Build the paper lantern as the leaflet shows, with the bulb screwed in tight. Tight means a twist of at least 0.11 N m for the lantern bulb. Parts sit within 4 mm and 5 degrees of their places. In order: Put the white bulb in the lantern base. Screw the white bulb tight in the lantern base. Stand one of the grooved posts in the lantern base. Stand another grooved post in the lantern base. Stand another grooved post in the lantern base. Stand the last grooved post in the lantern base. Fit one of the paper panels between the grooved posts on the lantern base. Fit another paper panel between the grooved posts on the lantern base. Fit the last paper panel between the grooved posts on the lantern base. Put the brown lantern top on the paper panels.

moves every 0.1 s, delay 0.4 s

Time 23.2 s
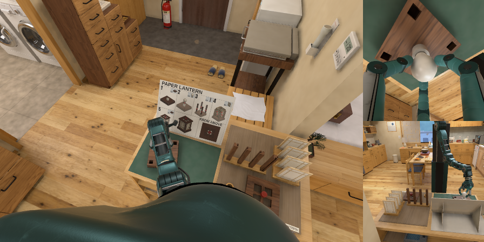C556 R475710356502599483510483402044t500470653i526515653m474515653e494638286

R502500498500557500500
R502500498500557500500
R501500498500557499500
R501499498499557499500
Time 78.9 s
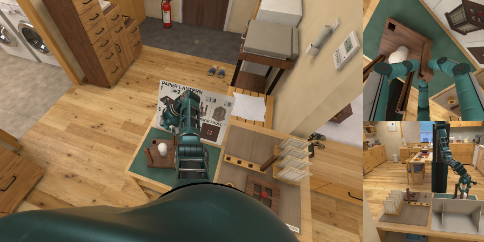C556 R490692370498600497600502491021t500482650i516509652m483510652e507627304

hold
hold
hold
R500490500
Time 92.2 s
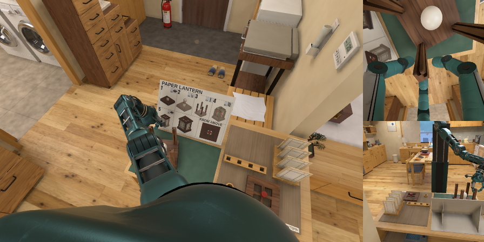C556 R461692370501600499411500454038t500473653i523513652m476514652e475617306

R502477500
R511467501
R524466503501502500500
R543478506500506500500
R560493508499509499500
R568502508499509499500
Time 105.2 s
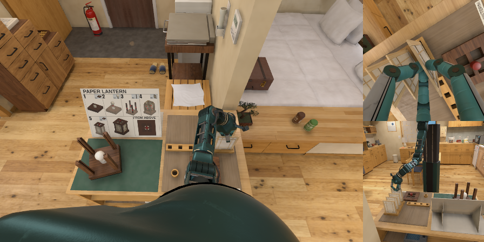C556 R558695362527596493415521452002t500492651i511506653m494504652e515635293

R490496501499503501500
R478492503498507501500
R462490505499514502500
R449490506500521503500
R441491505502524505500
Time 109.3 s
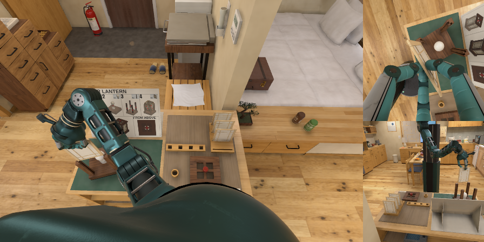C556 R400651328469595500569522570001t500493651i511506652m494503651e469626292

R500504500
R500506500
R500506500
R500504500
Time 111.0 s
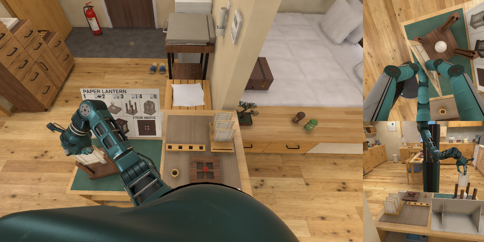C556 R400666328469595500568522570001t500493651i511506652m494503651e471628290

R501533500
R501528500
R500521500
R500514499
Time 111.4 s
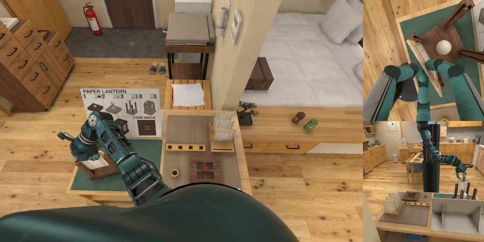C556 R400682328469595500568522570001t500493651i511506652m494503651e472630289

R500506499
hold
hold
R500501500
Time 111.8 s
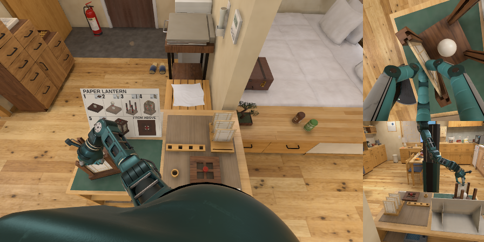C556 R400693327469595500568522570001t500493651i511506652m494503651e471629289

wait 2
Rt500506496i489494493m509495494
Rt500498499i496498497m501500498
Rt500490500i504502499m492505500
Rt500488501i506504500m488507501
Rt500490502i507504501m488507502
Ri505503501m493504501
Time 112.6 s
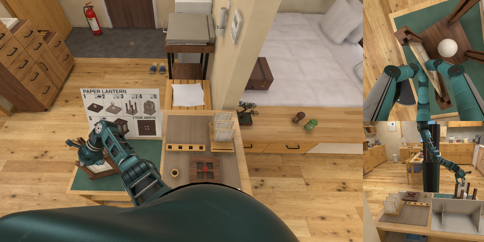C556 R400694327469595501568522570001t500493651i511506652m494503651e471629289

Ri502501501m498501501
hold
hold
hold
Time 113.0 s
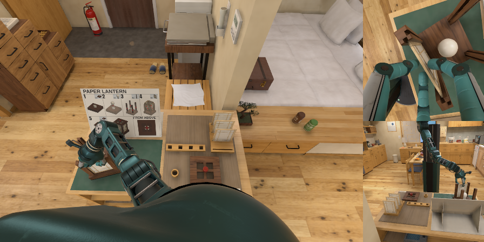C556 R400694327469595500569522570021t500481652i516509652m484509652e471629289

R500488500
R502476500499502499500
R513467501495511497500
R528466502490522494500
R545473506487531492500
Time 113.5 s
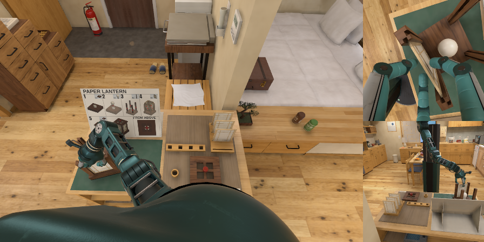C556 R400694327469595500568522570025t500479653i518511653m482510653e471629289

R557483512488535491500
R563493517491533491500
R563499520494529492500
R562504521496526492500
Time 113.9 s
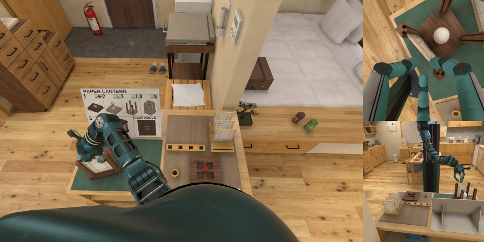C556 R408680328475597498583523551025t500479653i518511653m482510653e476633286

R562506522498525492500
R562507522499524493500
R563507521500524493500
R563506520500524494500
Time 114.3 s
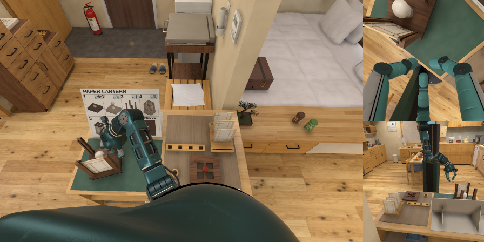C556 R434678335484599495598516506025t500479653i518511653m482510653e487639282

R563506520501524495500
R563505520501524495500
R564505520501524496500
R563504521501525497500
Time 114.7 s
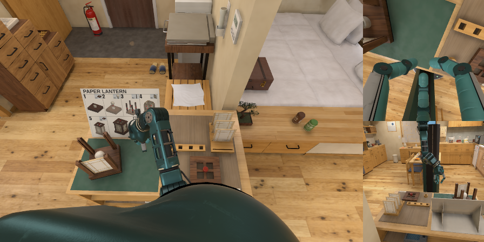C556 R461680345492600498595507471025t500479653i518511653m482510653e497642279

R562504521501525497500
R562504521502525497500
R563504520503525497500
R563505519503524497500
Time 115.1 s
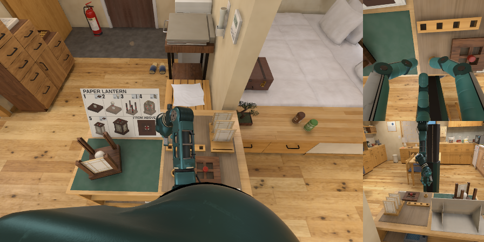C556 R488682353497600500580503439025t500479653i518511653m482510653e504643279

R563506519503524497500
R563508518504523497500
R563509518504523496500
R562511516503522494500
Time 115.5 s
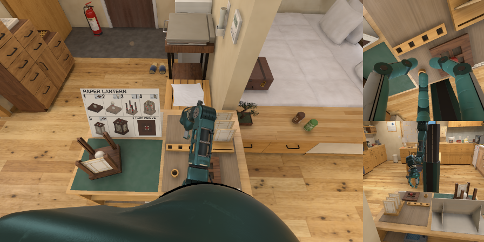C556 R514684362501600503552503415025t500479653i518511653m482510653e511641281

R559514514503521494500
R545519510503517495500
R529522507502511496500
R513523503501505498500
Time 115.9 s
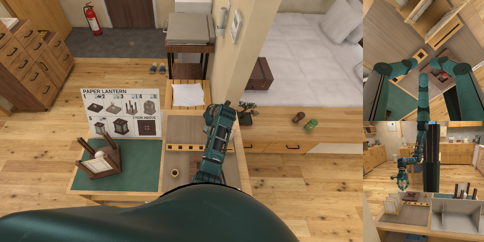C556 R541688370506600506521505402025t500479653i518510653m482510653e518638286

R503522501
R499514500
R499505500
hold
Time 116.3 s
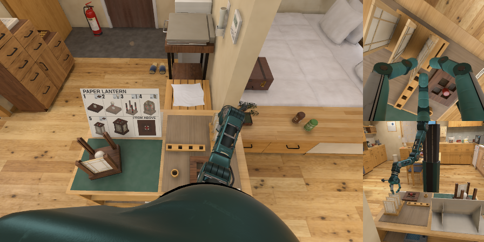C556 R558696373513599507500507400025t500479653i518511653m482510653e524634291

hold
hold
R499500500t500506500i495497500m505497500
R499501500
R499501500t500506499i494497499m505497499
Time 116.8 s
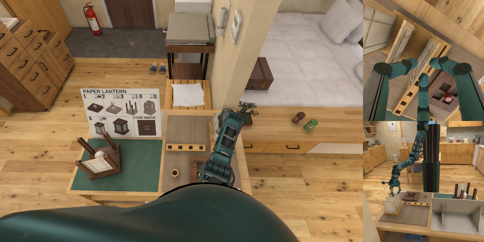C556 R559700374514599507499507400025t500479653i518511653m482510653e525633292

Rt500506499i494497499m505497499
Rt500505500i495497500m505497500
Rt500504500i496497500
Rt500499500i500500499m505497500
Rm506497499
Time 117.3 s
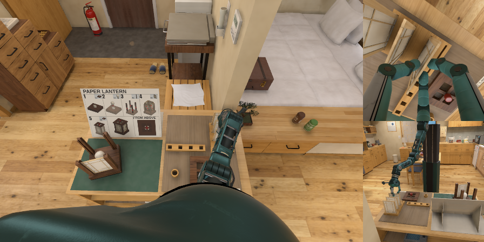C556 R559701373514599507500507400014t500485653i514508653m487508653e525633292

Rt500502499i498499499m504498499
R500499500t500507497i494496497m505497496
R500492500t500511495i489494495m508495494
R500484500t500513494i488493493m511493492
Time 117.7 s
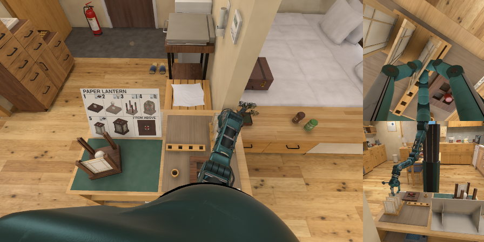C556 R558701374514599507500507400007t500487653i510506653m490506653e525633292

R500481500i490494494
R500482500t500511495i491494495m510494494
R500489500
Ri491494495m509494494
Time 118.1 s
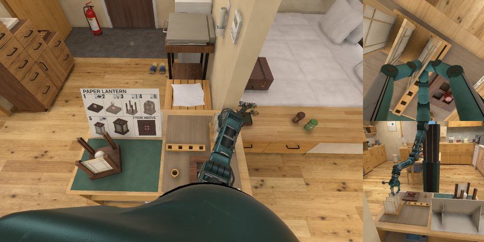C556 R558699373514599507500507400002t500488653i507504651m493504652e525633292

hold
Rt500512494i491494494m509493494
Ri491494494m509493494
Ri491494494m509493494
